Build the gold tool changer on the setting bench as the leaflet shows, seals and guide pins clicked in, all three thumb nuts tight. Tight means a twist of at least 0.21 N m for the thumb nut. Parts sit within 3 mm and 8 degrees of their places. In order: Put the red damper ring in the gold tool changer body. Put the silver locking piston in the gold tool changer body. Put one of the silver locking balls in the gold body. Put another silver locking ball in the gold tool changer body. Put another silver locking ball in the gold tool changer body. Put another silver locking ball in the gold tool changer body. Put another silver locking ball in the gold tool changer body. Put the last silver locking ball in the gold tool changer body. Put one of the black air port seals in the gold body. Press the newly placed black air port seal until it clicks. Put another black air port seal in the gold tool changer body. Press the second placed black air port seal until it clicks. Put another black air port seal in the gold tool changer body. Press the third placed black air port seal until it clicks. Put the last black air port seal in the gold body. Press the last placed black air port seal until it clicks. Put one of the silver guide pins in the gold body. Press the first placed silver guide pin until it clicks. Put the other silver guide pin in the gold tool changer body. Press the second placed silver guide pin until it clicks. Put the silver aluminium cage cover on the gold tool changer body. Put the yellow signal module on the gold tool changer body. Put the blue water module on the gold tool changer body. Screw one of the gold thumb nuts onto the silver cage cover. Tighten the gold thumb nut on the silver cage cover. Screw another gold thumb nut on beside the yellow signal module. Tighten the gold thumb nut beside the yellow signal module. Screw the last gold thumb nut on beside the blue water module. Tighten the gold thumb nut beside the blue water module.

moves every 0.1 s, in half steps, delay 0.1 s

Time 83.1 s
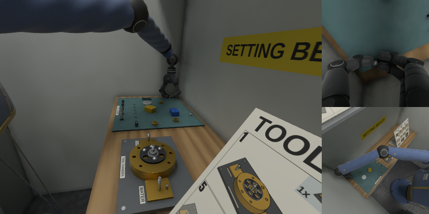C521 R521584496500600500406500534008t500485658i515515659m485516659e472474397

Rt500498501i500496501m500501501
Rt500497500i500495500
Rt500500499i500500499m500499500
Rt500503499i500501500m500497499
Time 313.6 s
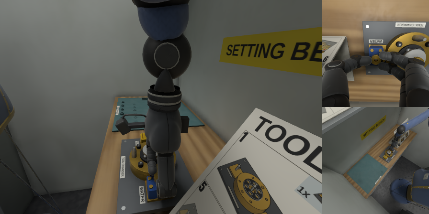C521 R504572308500600500493500600016t500479658i515517660m485517660e482463205

R497496503500594500500
R497496503500594500500e499506497
R499496504500594500500
R497496503500594500500t500502499i500498499m500497498e498504495
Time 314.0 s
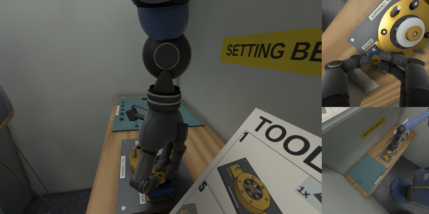C521 R503572308500600500561500579016t500479658i515517660m485517660e482463205

R497496501500594500500t500501500i500500499m500499500
R499498502501582498500t500499500i500502500m500502500
R497498501501546498500t500497500i500503500m500503500
R497498501500514500500t500496500i500504500m500504500
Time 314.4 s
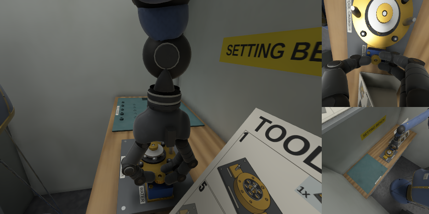C521 R503572308500600500597500523017t500478659i515518660m485518661e483464205

R497498501i500504500m500504500
hold
R497496501500496500500t500500499i500503500m500503500
R496496501500464500500t500501500e496500494
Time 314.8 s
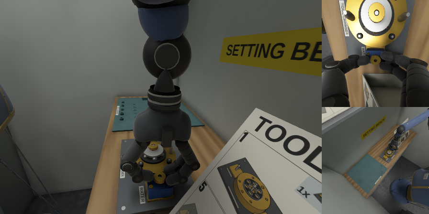C521 R503572308500600500599500517025t500474658i515522660m485522661e483464205

R496498499500426500500m500501499
R498498499500408500500e496502494
R500496500501404498500
R499496502501404498500e496502494
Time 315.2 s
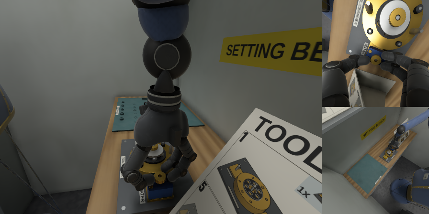C521 R503572308500600500581500559026t500475658i515524660m485524660e482464205

R497498501498406499500
R497496501498406499500
R498496499500404500500e496506494
R500496500500404500500
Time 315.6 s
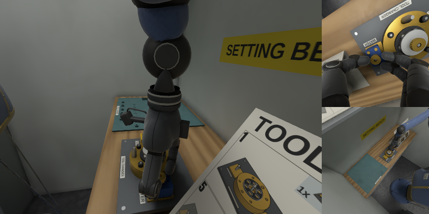C521 R504572308500600500521500598026t500475658i515524660m485524660e482463205

R499496502500404500500e498498499
R497498501500406500500
R499498502500404500500e498498499
R497498501498406499500
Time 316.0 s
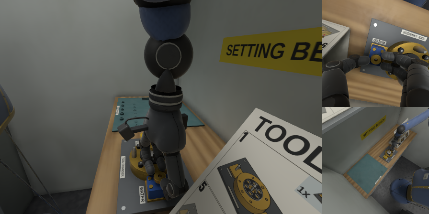C521 R504572308500600500450500587026t500475658i515524660m485524660e482463205

R497496503499406497500
R497496501501406498500e496506494
R499496502500404500500
R499496502500404500500e498500499
